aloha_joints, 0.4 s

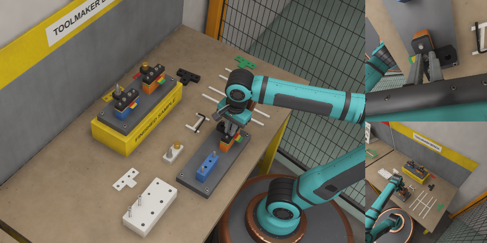R joints -8 -32 125 0 87 112, 330 38 107, 0 -1 -100, 97 -24 0, 12. Camera 147 1043 1292, 22 -62 -76, -91 -41 7
[-0.145, -0.559, 2.190, -0.006, 1.515, 1.960, 0.11]

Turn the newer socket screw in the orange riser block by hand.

[-0.143, -0.557, 2.189, -0.002, 1.516, 2.563, 0.00]
